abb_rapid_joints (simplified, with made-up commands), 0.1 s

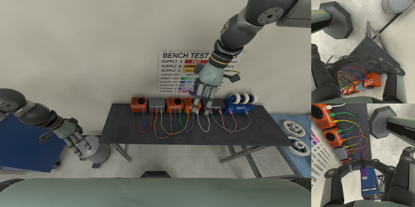R joints 138 45 -114 121 -72 38 -5, 430 -165 383, -4 18 -98, -99 11 6, 0, tips 0 -11 128, 23 97 134, 0 6 130, -23 96 135. L joints 114 94 -119 129 -79 2 -20, 346 394 160, 5 -18 -98, 82 57 -6, 16, tips 0 17 129, 23 -102 129, 0 -16 130, -23 -101 131. Torso joints 842. Base. Head 0 51. Camera 130 3 703, 63 0 -78, 0 -100 0
T_ROB_R: MoveAbsJ [137.7,44.9,-113.6,121.3,-71.7,38.4,-5.1], v10, fine, tool0;
T_ROB_R: g_MoveTo 0.0;
T_ROB_R: Set_thumb [0.0,-10.8,128.4];
T_ROB_R: Set_index [23.0,97.0,134.0];
T_ROB_R: Set_middle [0.0,5.7,130.2];
T_ROB_R: Set_ring [-23.0,95.6,135.1];
T_ROB_L: MoveAbsJ [113.9,93.7,-119.0,129.2,-78.6,2.0,-19.6], v10, fine, tool0;
T_ROB_L: g_MoveTo 15.7;
T_ROB_L: Set_thumb [0.0,17.4,128.5];
T_ROB_L: Set_index [23.0,-102.4,129.1];
T_ROB_L: Set_middle [0.0,-16.0,130.2];
T_ROB_L: Set_ring [-23.0,-101.2,130.5];
Set_torso [841.9];
Set_base [0.0,0.0,0.0];
Set_head [0.1,51.0];

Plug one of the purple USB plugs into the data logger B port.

T_ROB_R: MoveAbsJ [137.7,45.1,-113.7,121.3,-71.8,38.4,-5.2], v300, fine, tool0;
T_ROB_R: Set_thumb [0.0,-9.4,127.4];
T_ROB_R: Set_index [23.0,100.9,130.4];
T_ROB_R: Set_middle [0.0,1.9,127.8];
T_ROB_R: Set_ring [-23.0,99.7,131.3];
T_ROB_L: MoveAbsJ [113.9,93.6,-119.0,129.4,-78.6,2.0,-19.4], v300, fine, tool0;
T_ROB_L: g_MoveTo 15.6;
T_ROB_L: Set_thumb [0.0,17.3,128.6];
T_ROB_L: Set_index [23.0,-101.8,129.5];
T_ROB_L: Set_middle [0.0,-16.7,130.0];
T_ROB_L: Set_ring [-23.0,-102.9,128.8];
Set_base [0.0,-61.2,0.0];
Set_head [0.2,50.9];
